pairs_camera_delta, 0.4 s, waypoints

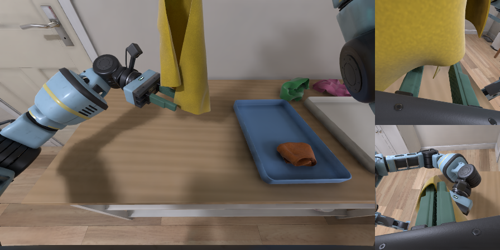R 2 -278 175, -86 49 14, -30 -72 63, 2. L -32 -64 343, 90 43 -10, -40 69 -61, 34. Base. Head 0 49. Camera 1142, 0 -66 -75

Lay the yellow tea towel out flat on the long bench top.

R: position x=+0 y=+0 z=+0 rotation rx=+0.0 ry=+0.0 rz=+0.1 grip=+1 | L: position x=+0 y=+0 z=+0 rotation rx=+0.0 ry=+0.0 rz=+0.0 grip=-8 | base forward=+0 left=+0 turn_left=+0.0 | head pan=-0.1 tilt=+0.0
